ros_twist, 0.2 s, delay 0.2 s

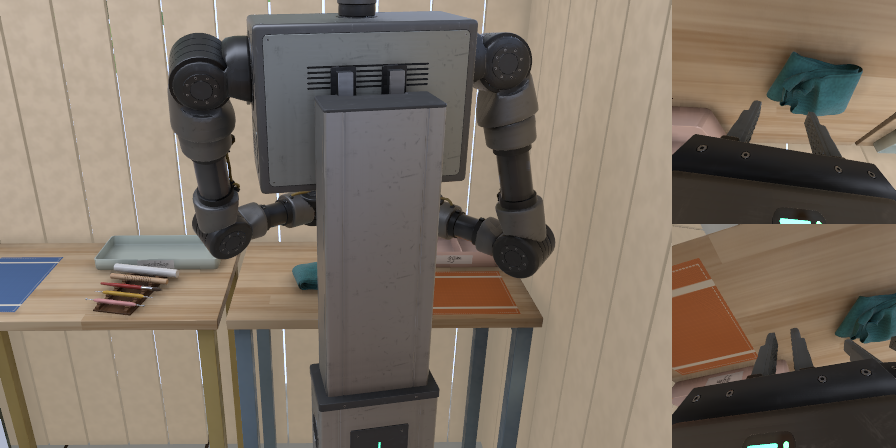R 337 -159 884, 22 0 -97, 17 98 4, 20. L 417 -39 880, 37 -2 -93, 29 95 9, 62. Base. Camera -1002 225 1600, 90 -16 -40, -18 -98 0

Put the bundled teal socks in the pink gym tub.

right_twist: {linear: {x: 0.000, y: 0.000, z: 0.000}, angular: {x: 0.00, y: 0.00, z: 0.00}}
right_gripper: {position: 0.020}
left_twist: {linear: {x: 0.000, y: 0.003, z: 0.002}, angular: {x: 0.02, y: 0.03, z: 0.00}}
left_gripper: {position: 0.065}
cmd_vel: {linear: {x: 0.000, y: 0.000}, angular: {z: 0.00}}
